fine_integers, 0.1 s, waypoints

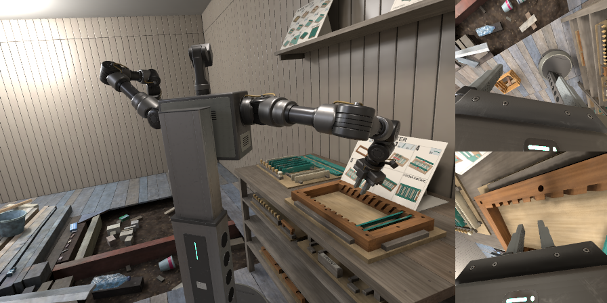R 156 -618 104, 34 29 -89, -69 -57 -45, 28. L 335 493 398, 0 0 -100, 0 -100 0, 110. Base. Camera -955 -550 560, 88 41 -24, 39 -91 -11
15620,-61847,10397,-24516,11427,-2618,2796,33512,49257,39775,-31412,-3,-2,11000,0,0,0

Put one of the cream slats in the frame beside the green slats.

21127,-59431,10226,-25173,11862,-2256,3096,33563,49376,39738,-31421,-11,9,11000,26,-1,-4
